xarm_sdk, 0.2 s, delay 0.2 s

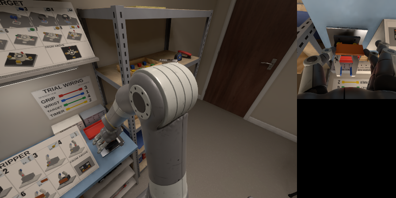R 532 24 119, 41 5 -91, -11 99 1, 82, tips 0 -43 178, 30 93 177, 0 62 178, -30 93 177. Base. Camera 10 104 772, 65 -48 -59, -59 -80 0
arm.set_servo_cartesian([531.9, 24.3, 118.5, 179.4, 24.4, -173.9])
arm.set_gripper_position(456)
arm.move_thumb(0.0, -42.9, 177.7)
arm.move_index(30.3, 93.4, 177.2)
arm.move_middle(0.0, 62.1, 177.7)
arm.move_ring(-30.3, 93.3, 176.7)
base.move(0.0, 0.0, 0.0)

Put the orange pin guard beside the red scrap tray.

arm.set_servo_cartesian([531.8, 23.3, 133.4, 179.3, 24.4, -173.9])
arm.set_gripper_position(373)
arm.move_thumb(0.0, -21.6, 172.9)
arm.move_index(30.3, 93.4, 176.9)
arm.move_middle(0.0, 34.5, 176.3)
arm.move_ring(-30.3, 93.6, 176.7)
